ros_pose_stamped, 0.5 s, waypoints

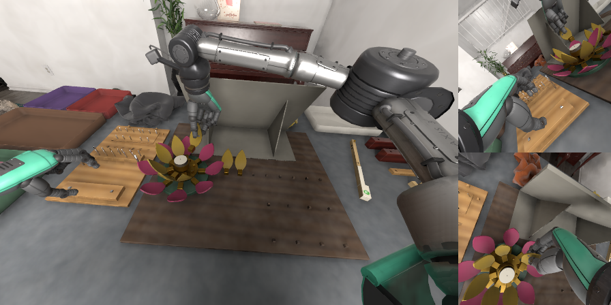R 545 -57 144, -33 27 -91, 69 -59 -42, 0, tips 14 39 124, 25 51 126, 5 52 125, -10 43 56, -22 42 51. L 491 239 96, 33 -26 -91, -71 57 -42, 58, tips 15 -10 124, 24 -84 125, 6 -83 126, -10 -41 66, -21 -39 60. Base. Camera 172 -26 430, 67 -25 -70, -29 -95 6
right_pose: {position: {x: 0.5445, y: -0.0573, z: 0.1442}, orientation: {x: -0.887, y: -0.408, z: 0.096, w: 0.194}}
right_gripper: {position: 0.0000}
right_thumb: {thumb_x: 0.0142, thumb_y: 0.0394, thumb_z: 0.1237}
right_index: {index_x: 0.0246, index_y: 0.0512, index_z: 0.1256}
right_middle: {middle_x: 0.0050, middle_y: 0.0522, middle_z: 0.1248}
right_ring: {ring_x: -0.0100, ring_y: 0.0430, ring_z: 0.0561}
right_little: {little_x: -0.0219, little_y: 0.0421, little_z: 0.0508}
left_pose: {position: {x: 0.4908, y: 0.2395, z: 0.0961}, orientation: {x: -0.423, y: 0.880, z: -0.194, w: 0.095}}
left_gripper: {position: 0.0585}
left_thumb: {thumb_x: 0.0155, thumb_y: -0.0101, thumb_z: 0.1242}
left_index: {index_x: 0.0235, index_y: -0.0837, index_z: 0.1255}
left_middle: {middle_x: 0.0061, middle_y: -0.0834, middle_z: 0.1255}
left_ring: {ring_x: -0.0100, ring_y: -0.0406, ring_z: 0.0660}
left_little: {little_x: -0.0211, little_y: -0.0390, little_z: 0.0599}
base: {forward: 0.0000, left: 0.0000, turn_left: 0.000}

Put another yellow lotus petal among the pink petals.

right_pose: {position: {x: 0.5532, y: -0.0476, z: 0.1297}, orientation: {x: -0.889, y: -0.405, z: 0.092, w: 0.191}}
right_thumb: {thumb_x: 0.0186, thumb_y: 0.0726, thumb_z: 0.1057}
right_index: {index_x: 0.0180, index_y: 0.0319, index_z: 0.1158}
right_middle: {middle_x: 0.0050, middle_y: 0.0370, middle_z: 0.1159}
right_ring: {ring_x: -0.0101, ring_y: 0.0432, ring_z: 0.0561}
right_little: {little_x: -0.0215, little_y: 0.0421, little_z: 0.0507}
left_pose: {position: {x: 0.4907, y: 0.2393, z: 0.0961}, orientation: {x: -0.416, y: 0.884, z: -0.192, w: 0.093}}
left_gripper: {position: 0.0595}
left_thumb: {thumb_x: 0.0168, thumb_y: -0.0097, thumb_z: 0.1242}
left_index: {index_x: 0.0235, index_y: -0.0846, index_z: 0.1255}
left_middle: {middle_x: 0.0061, middle_y: -0.0836, middle_z: 0.1255}
left_ring: {ring_x: -0.0100, ring_y: -0.0409, ring_z: 0.0659}
left_little: {little_x: -0.0216, little_y: -0.0396, little_z: 0.0592}
base: {forward: 0.0001, left: -0.0001, turn_left: 0.000}
